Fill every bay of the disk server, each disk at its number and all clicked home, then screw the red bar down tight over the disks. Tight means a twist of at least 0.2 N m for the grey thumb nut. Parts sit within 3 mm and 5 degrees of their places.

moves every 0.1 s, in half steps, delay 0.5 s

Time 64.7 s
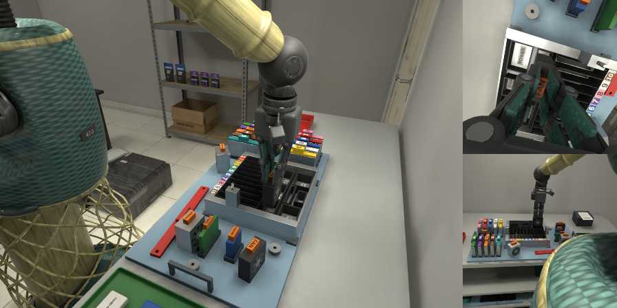C531 R522587377500600500410500543012e426461351

R498508500500500502500
R500508500
R500508500
R500508500
R500508502
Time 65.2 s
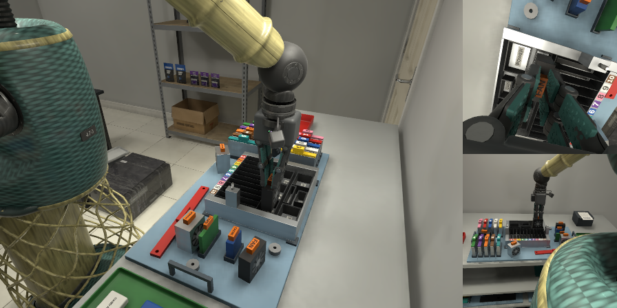C531 R522590377499600500409499542012e428462351

R500508502
R500510500
R498510500
R498508500e504506493
R498508500
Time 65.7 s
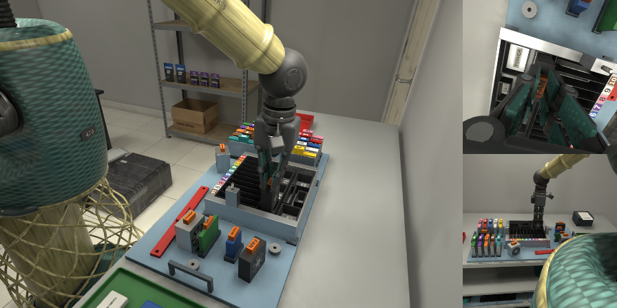C531 R521592377498600500409498542012e429463351

R498510500
R498512500
R498514500
R498512500
R498512500
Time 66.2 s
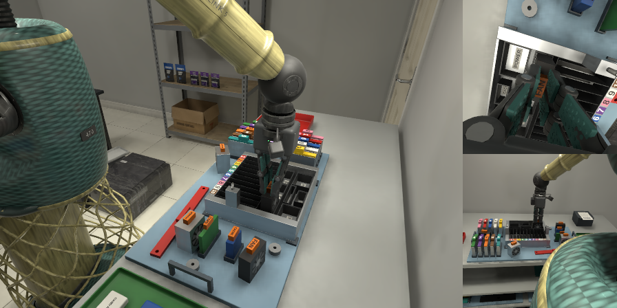C531 R522595377498600500410498543012e430464351

R498514500
R500498500500500500500
hold
hold
hold
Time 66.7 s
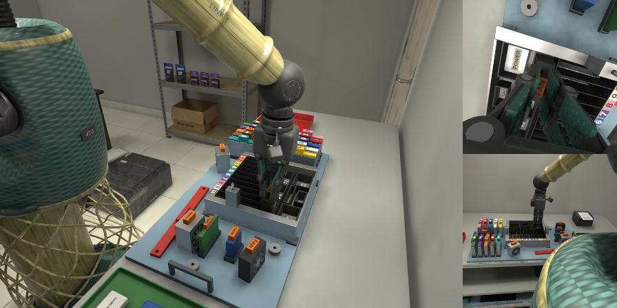C531 R521597377499600500409499542012e431465350

hold
hold
R500496500499500502500
R500498500
R498502500
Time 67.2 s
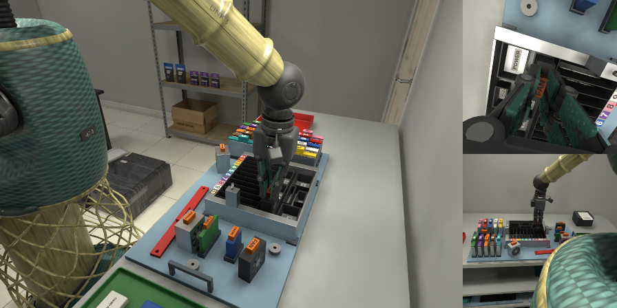C531 R522598377499600500409499543012e431465350

R498504500
R498508500
R500510500
R500514500
R500516500
R498516500
R498516499
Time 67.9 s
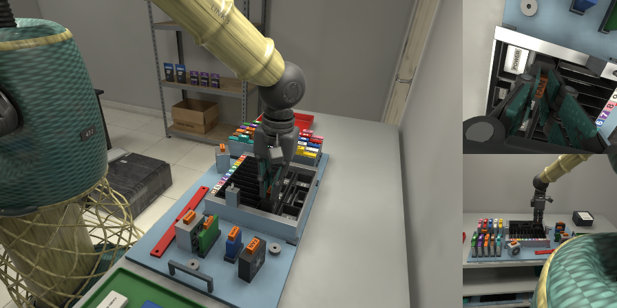C531 R522598377498600500409498543012e432466351

R498516499
R500516500
R500518500
hold
hold
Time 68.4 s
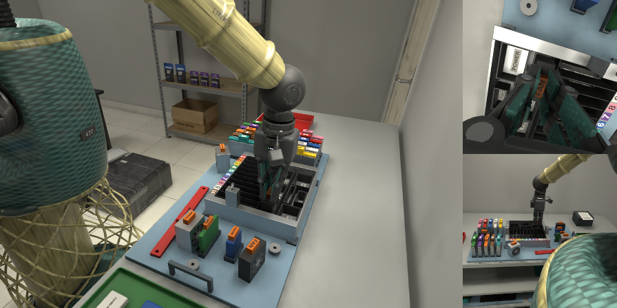C531 R522599377498600500410498543012e433466351

R500512500
R500506500
R500498500
R500494500
R500492500
hold
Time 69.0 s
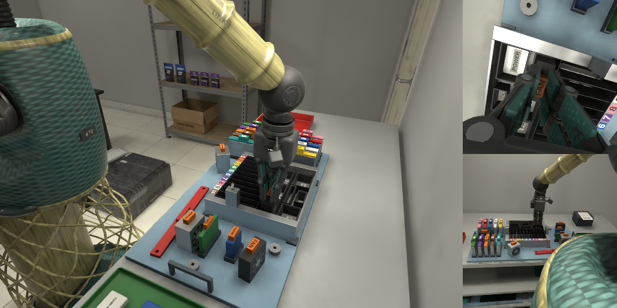C531 R522599377498600500410498543012e433467351

hold
R498494500500498500514
R498498500500498500510
hold
hold
hold
